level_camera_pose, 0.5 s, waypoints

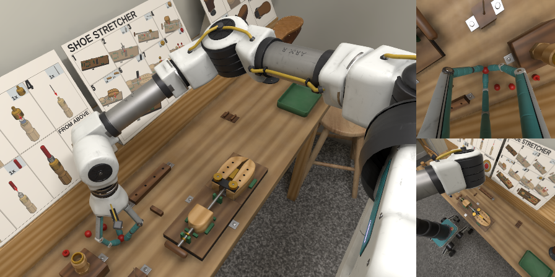R -225 815 483, 0 100 0, -100 0 7, 12, tips 0 -12 198, 11 6 199, -11 6 199. Base. Camera 835, 0 69 72, 100 0 0
R444704371500600500400500507012t500500500i500500500m500500500 B500500500

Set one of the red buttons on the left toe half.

R449699374500600500401500512000t500511496i484490493m516491493
